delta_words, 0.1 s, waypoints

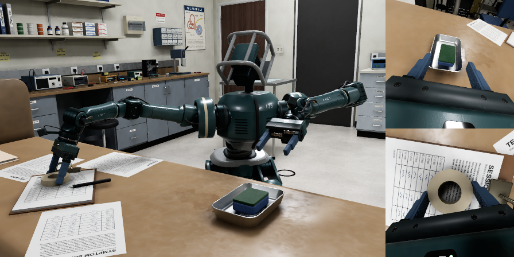R -479 389 1076, -33 90 -27, -61 1 79, 89. L 224 283 954, -58 42 -70, -77 1 64, 76. Camera 421, -1 22 98, 100 4 0

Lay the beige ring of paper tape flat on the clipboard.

R down 2 open 16 L away 1
